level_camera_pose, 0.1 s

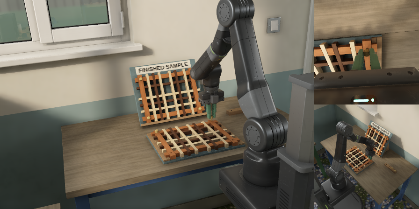R 222 619 1399, 0 100 0, 96 0 29, 13. Base. Camera 1481, -2 36 93, 100 6 0
R555655600500600500596500529013 B500500500

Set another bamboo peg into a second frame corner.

R556655600500600500596500529000
